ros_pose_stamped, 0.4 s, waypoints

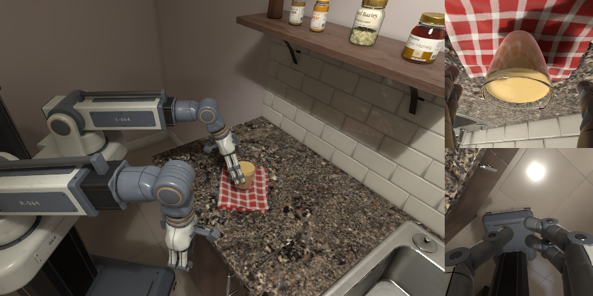R 510 -153 144, 3 1 -100, -7 -100 -1, 11, tips 0 -15 145, 12 14 147, -12 14 146. L 587 242 100, 46 4 -89, -10 99 -1, 126, tips 0 75 146, 12 -74 147, -12 -74 147. Camera 646 -485 744, -14 78 -61, 98 19 2
right_pose: {position: {x: 0.5099, y: -0.1534, z: 0.1445}, orientation: {x: -0.999, y: 0.036, z: -0.014, w: 0.003}}
right_gripper: {position: 0.0115}
right_thumb: {thumb_x: 0.0000, thumb_y: -0.0147, thumb_z: 0.1454}
right_index: {index_x: 0.0115, index_y: 0.0136, index_z: 0.1467}
right_middle: {middle_x: -0.0115, middle_y: 0.0140, middle_z: 0.1463}
left_pose: {position: {x: 0.5866, y: 0.2423, z: 0.1003}, orientation: {x: -0.049, y: 0.970, z: 0.009, w: 0.239}}
left_gripper: {position: 0.1261}
left_thumb: {thumb_x: 0.0000, thumb_y: 0.0755, thumb_z: 0.1456}
left_index: {index_x: 0.0115, index_y: -0.0737, index_z: 0.1469}
left_middle: {middle_x: -0.0115, middle_y: -0.0735, middle_z: 0.1471}

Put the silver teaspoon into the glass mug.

right_pose: {position: {x: 0.5097, y: -0.1534, z: 0.1446}, orientation: {x: -0.999, y: 0.036, z: -0.014, w: 0.004}}
right_gripper: {position: 0.0123}
right_thumb: {thumb_x: 0.0000, thumb_y: -0.0152, thumb_z: 0.1452}
right_index: {index_x: 0.0115, index_y: 0.0140, index_z: 0.1468}
right_middle: {middle_x: -0.0115, middle_y: 0.0141, middle_z: 0.1462}
left_pose: {position: {x: 0.5710, y: 0.2405, z: 0.1496}, orientation: {x: -0.050, y: 0.973, z: -0.001, w: 0.225}}
left_thumb: {thumb_x: 0.0000, thumb_y: 0.0746, thumb_z: 0.1461}
left_index: {index_x: 0.0115, index_y: -0.0734, index_z: 0.1473}
left_middle: {middle_x: -0.0115, middle_y: -0.0740, middle_z: 0.1471}
